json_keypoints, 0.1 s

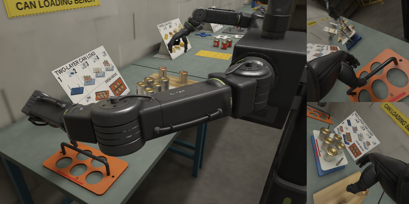R 491 -340 256, 1 1 -100, 83 56 1, 62, tips 13 2 104, 20 77 105, 5 76 105, -8 34 55, -18 32 50. L 528 339 118, -1 0 -100, -2 100 0, 40, tips 13 -14 104, 17 -67 105, 4 -67 105, -10 -68 102, -23 -69 92. Base. Camera 24 726 587, 44 -76 -49, -87 -50 -1
{"right": {"points": [489.9, -341.1, 375.9, 456.6, -363.1, 255.5, 524.8, -317.4, 256.3], "thumb": [13.1, 1.9, 104.4], "index": [20.3, 76.9, 105.3], "middle": [5.4, 76.4, 105.3], "ring": [-8.1, 33.5, 55.2], "little": [-17.9, 32.5, 50.3]}, "left": {"points": [529.0, 339.0, 237.6, 527.7, 368.9, 117.5, 529.0, 308.5, 117.6], "thumb": [12.8, -13.9, 104.4], "index": [17.5, -66.7, 105.4], "middle": [3.5, -67.4, 105.3], "ring": [-10.3, -67.8, 102.1], "little": [-23.2, -69.3, 91.7]}, "base": [0.0, 0.0, 0.000]}

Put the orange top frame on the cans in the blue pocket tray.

{"right": {"points": [489.6, -373.6, 366.6, 456.0, -396.9, 246.6, 523.6, -350.7, 246.6], "thumb": [13.1, 1.8, 104.4], "index": [20.3, 77.3, 105.2], "middle": [5.4, 76.8, 105.3], "little": [-17.6, 32.4, 50.1]}, "left": {"points": [529.4, 339.4, 221.3, 528.4, 370.1, 101.4, 529.7, 308.9, 101.3], "thumb": [12.8, -11.9, 104.4], "index": [17.5, -66.6, 105.4], "middle": [3.5, -66.8, 105.2], "ring": [-10.4, -68.2, 102.1], "little": [-23.2, -69.4, 91.6]}, "base": [-0.1, 0.1, 0.000]}
